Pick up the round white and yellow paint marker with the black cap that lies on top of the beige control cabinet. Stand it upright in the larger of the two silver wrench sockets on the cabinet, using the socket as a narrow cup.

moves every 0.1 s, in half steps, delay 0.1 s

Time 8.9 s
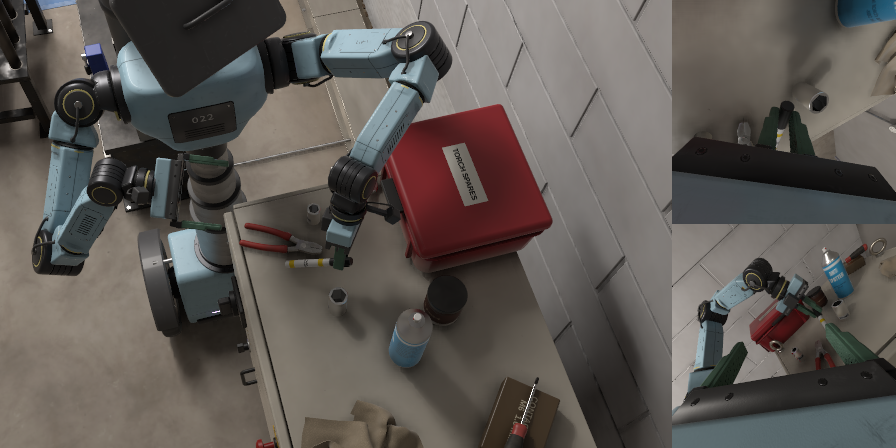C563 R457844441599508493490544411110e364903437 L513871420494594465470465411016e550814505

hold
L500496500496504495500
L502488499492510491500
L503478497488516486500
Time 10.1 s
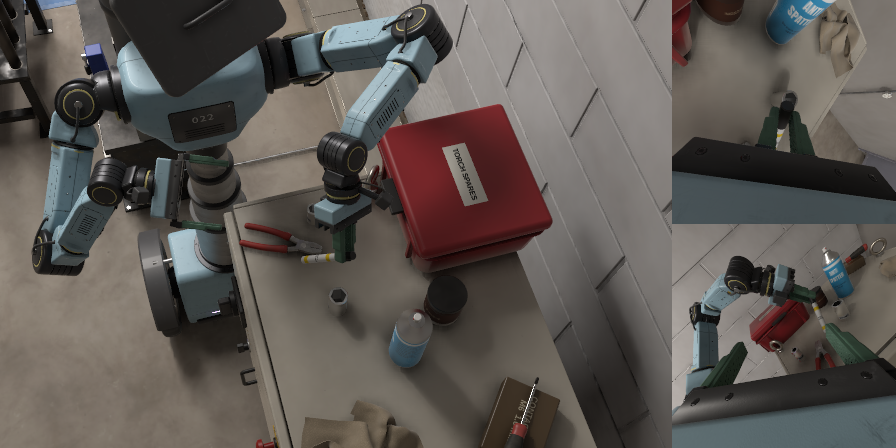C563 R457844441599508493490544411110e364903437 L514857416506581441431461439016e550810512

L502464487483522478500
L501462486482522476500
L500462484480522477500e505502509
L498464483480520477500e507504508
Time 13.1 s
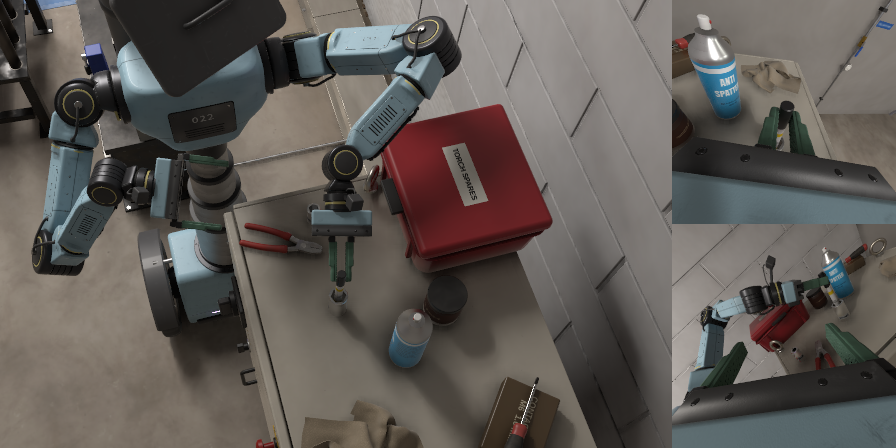C563 R457844441599508493490544411110e364903437 L512854402501541409400499499016e556819511

L500514500
hold
hold
hold
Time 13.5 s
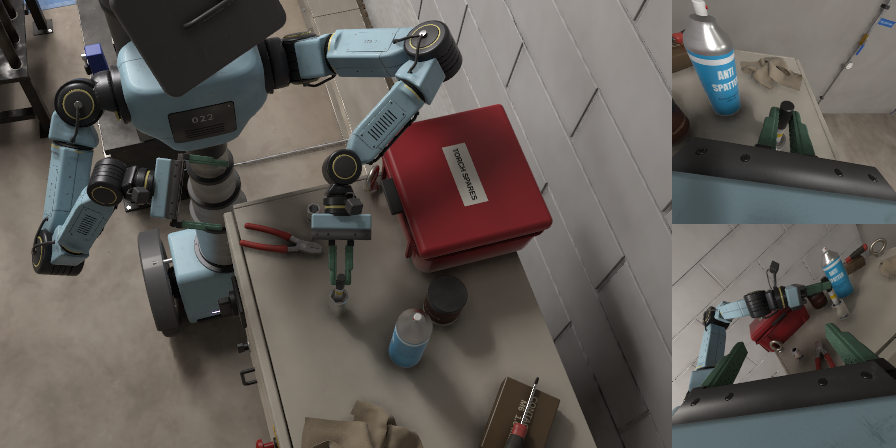C563 R457844441599508493490544411110e364903437 L512856402501541409400499499016e557820511

L500500500502500499534
hold
hold
hold
hold
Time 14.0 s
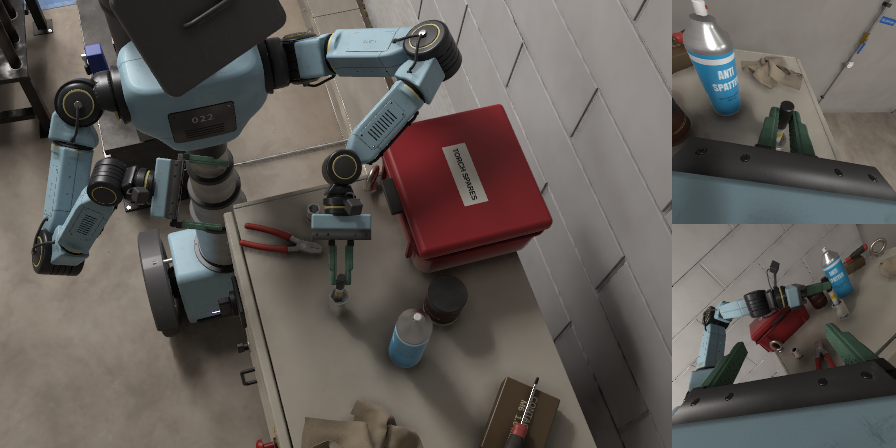C563 R457844441599508493490544411110e364903437 L512856402501542409400500499016e556819511

hold
hold
hold
hold
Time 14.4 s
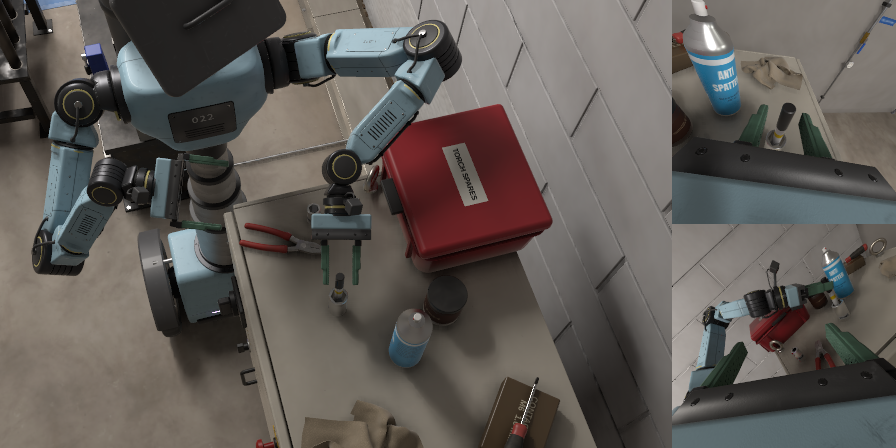C563 R457844441599508493490544411110e364903437 L512856402501542409400500499050e556819511

hold
L499498508500500500504
L500496524
L498488547498500501510
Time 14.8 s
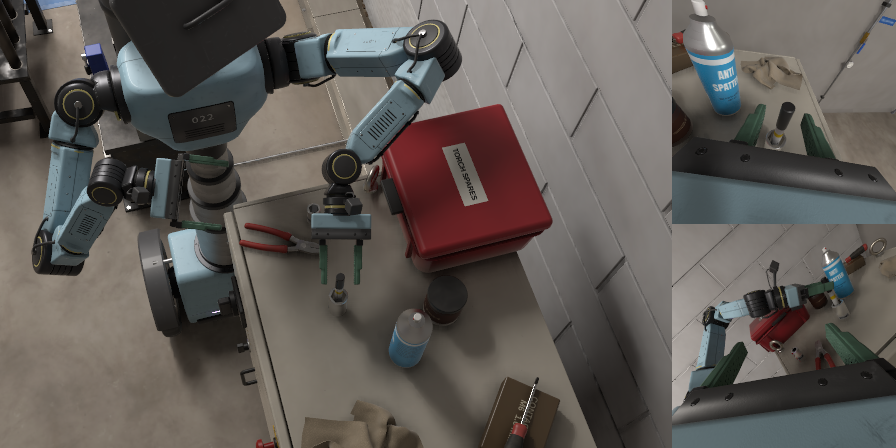C563 R457844441599508493490544411110e364903437 L512856403501542409400500499054e557819511

L498480571
L499472586500500500511
L498470592e521514575
L498474576502500499505e517518562
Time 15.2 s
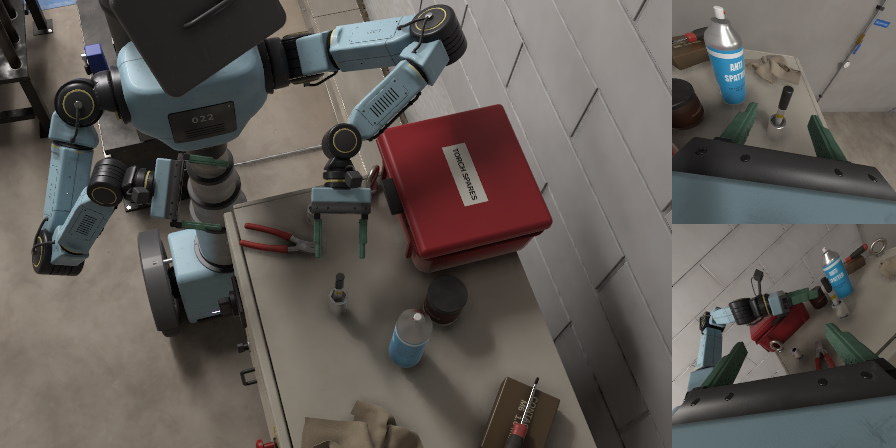C563 R457844441599508493490544411110e364903437 L512852417501541409400500499076e560820523

L499482554
L498490531
hold
hold
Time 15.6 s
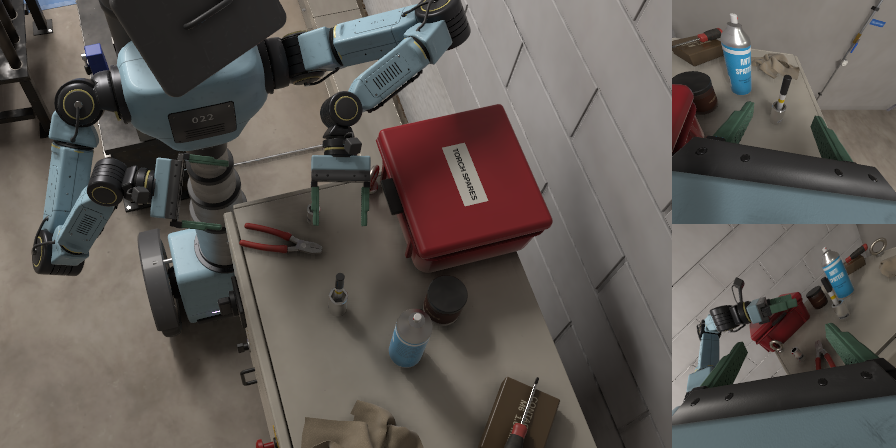C563 R457844441599508493490544411110e364903437 L512848430501541409400500499081e563823534

hold
hold
L500500500
hold
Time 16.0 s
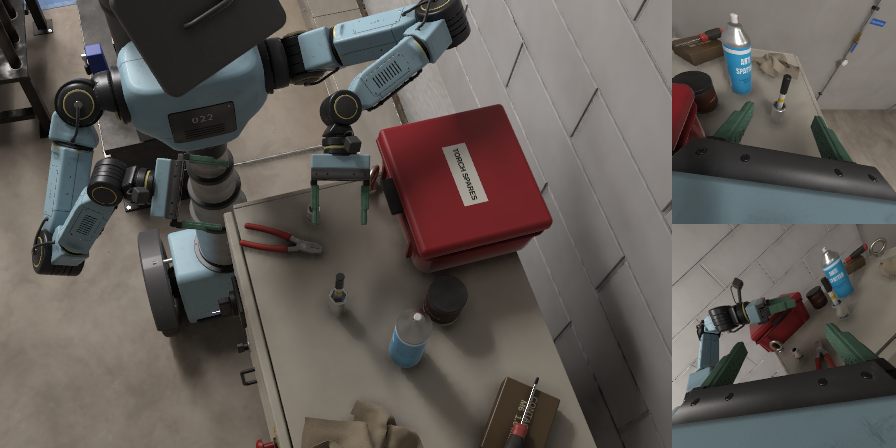C563 R457844441599508493490544411110e364903437 L512848430501541409400500499081e563823534

hold
hold
hold
hold
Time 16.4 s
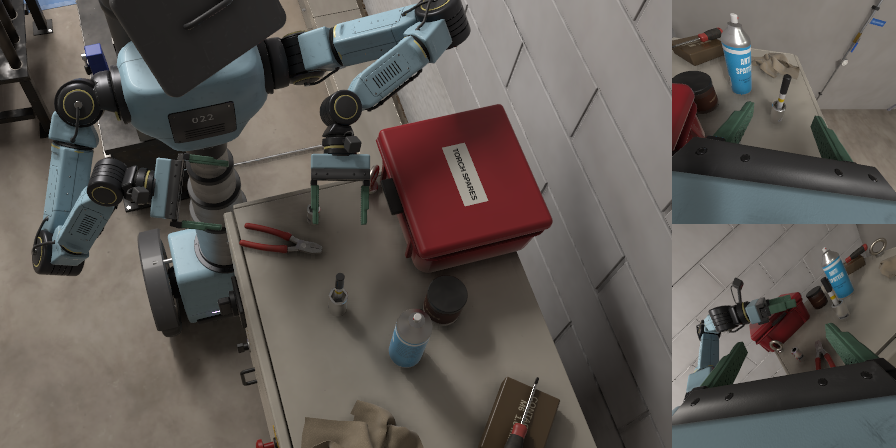C563 R457844441599508493490544411110e364903437 L512848430501542409400500499081e563823534

hold
hold
hold
hold
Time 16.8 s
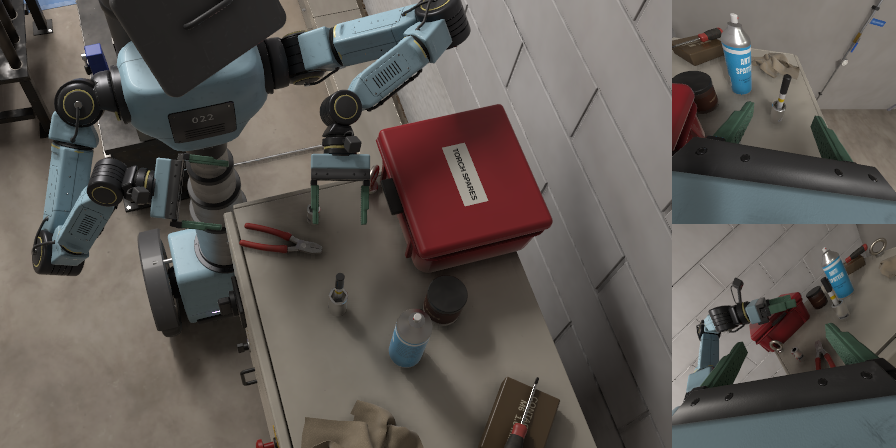C563 R457844441599508493490544411110e364903437 L512848430501542409400500499081e563823534

done
